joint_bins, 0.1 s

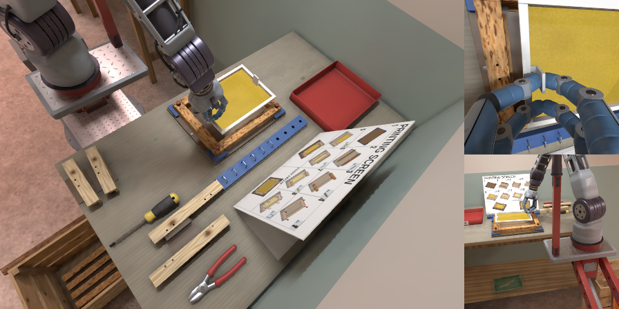R joints -24 23 119 28 35 -89, 713 260 919, -2 28 -96, -1 96 28, 0, tips 19 -6 145, 18 7 146, -18 6 145, -18 -3 145. Torso joints 380. Base. Camera 1036 -15 1505, -27 35 -90, 65 75 10

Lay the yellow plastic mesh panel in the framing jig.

129 129 129 129 126 125 0 128 128 128 128 128 128 128 128 128 128 128 128 128 128 128 128
